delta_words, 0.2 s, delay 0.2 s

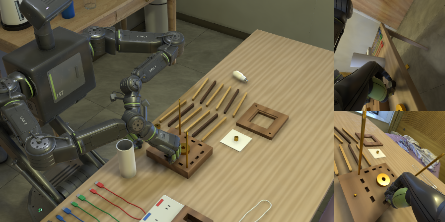R -19 1078 1064, 5 98 19, 99 -2 -14, 0, tips 14 42 123, 19 50 125, 4 47 123, -12 48 120, -28 53 109. L -140 1110 1150, 42 88 -22, 46 0 89, 7, tips 14 -32 124, 16 -62 125, 7 -45 63, -10 -43 56, -22 -41 51. Base. Camera 1128, -2 64 77, 100 3 0

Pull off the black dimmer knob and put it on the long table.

R left 4 down 15 away 1 tipaway 1 tipleft 1t504519492i500489495m500498499r499503502l500500500 L right 1 down 4 tipaway 0 close 7t503476491i504523490m500500500r500501501l501500501 B500500500
